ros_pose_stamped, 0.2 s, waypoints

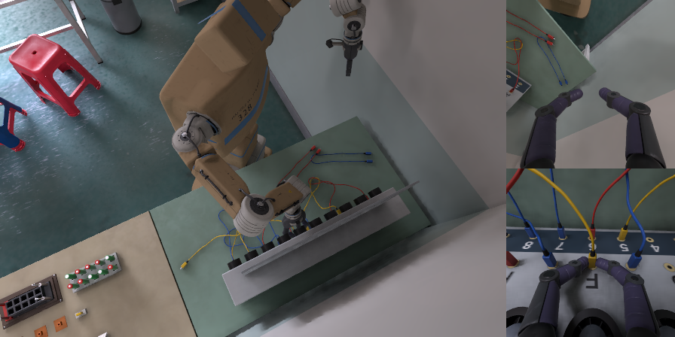R 443 -320 923, 32 -26 -91, 63 77 0, 8, tips 0 -10 145, 0 15 144. L 364 301 1172, 20 5 -98, -26 97 0, 24, tips 0 21 146, 0 -20 146. Base. Camera 357 -555 2144, -14 31 -94, 90 43 1
right_pose: {position: {x: 0.4428, y: -0.3202, z: 0.9231}, orientation: {x: 0.329, y: 0.920, z: -0.070, w: 0.201}}
right_gripper: {position: 0.0080}
right_thumb: {thumb_x: 0.0000, thumb_y: -0.0100, thumb_z: 0.1453}
right_index: {index_x: 0.0000, index_y: 0.0146, index_z: 0.1443}
left_pose: {position: {x: 0.3643, y: 0.3011, z: 1.1716}, orientation: {x: -0.130, y: 0.986, z: 0.013, w: 0.105}}
left_gripper: {position: 0.0243}
left_thumb: {thumb_x: 0.0000, thumb_y: 0.0211, thumb_z: 0.1458}
left_index: {index_x: 0.0000, index_y: -0.0198, index_z: 0.1461}
base: {forward: 0.0000, left: 0.0000, turn_left: 0.000}

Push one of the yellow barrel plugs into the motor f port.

right_pose: {position: {x: 0.4447, y: -0.3220, z: 0.9215}, orientation: {x: 0.329, y: 0.920, z: -0.070, w: 0.202}}
right_gripper: {position: 0.0146}
right_thumb: {thumb_x: 0.0000, thumb_y: -0.0140, thumb_z: 0.1452}
right_index: {index_x: 0.0000, index_y: 0.0180, index_z: 0.1441}
left_pose: {position: {x: 0.3652, y: 0.3001, z: 1.1716}, orientation: {x: -0.131, y: 0.985, z: 0.013, w: 0.107}}
left_gripper: {position: 0.0245}
left_thumb: {thumb_x: 0.0000, thumb_y: 0.0199, thumb_z: 0.1459}
left_index: {index_x: 0.0000, index_y: -0.0197, index_z: 0.1451}
base: {forward: -0.0001, left: 0.0000, turn_left: 0.000}
